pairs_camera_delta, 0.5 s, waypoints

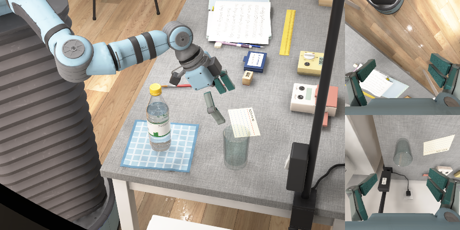R 133 -24 1350, 53 69 49, 18 -66 73, 115. L -139 -553 1928, 5 75 66, -49 -55 67, 120. Camera 1081, -5 -75 -66

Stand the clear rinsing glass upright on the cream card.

R: position x=+3 y=+42 z=+37 | L: position x=+3 y=+41 z=+36
